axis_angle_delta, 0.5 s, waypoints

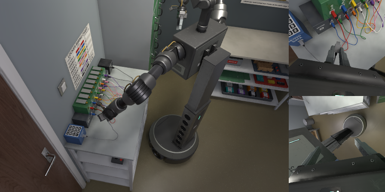R 316 -141 480, -34 44 -83, 59 -59 -55, 110. L 209 687 175, 52 -7 -85, -13 -99 0, 16. Base. Camera -506 1051 1348, 44 -46 -77, -68 -73 5

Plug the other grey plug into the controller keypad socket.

right position: 0.1 0.1 0.0
left position: 5.8 3.1 -6.9; rotation: 0.01 -0.03 1.00 41.8; gripper: 0.0
base: 0.0 0.0 -0.1
